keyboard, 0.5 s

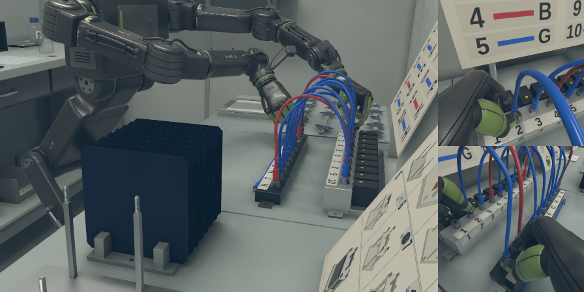R 217 334 1231, 56 83 -7, -3 -6 -100, 0, tips 17 38 124, 16 57 126, 7 45 63, -10 43 56, -22 42 51. L 337 309 1159, -19 80 -57, -94 2 34, 0, tips 18 -38 123, 16 -58 125, 7 -45 63, -10 -43 56, -22 -41 51. Base. Camera 391, 1 31 95, 100 -2 0

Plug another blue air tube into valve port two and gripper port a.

R> r7 s1 L> d2 r8
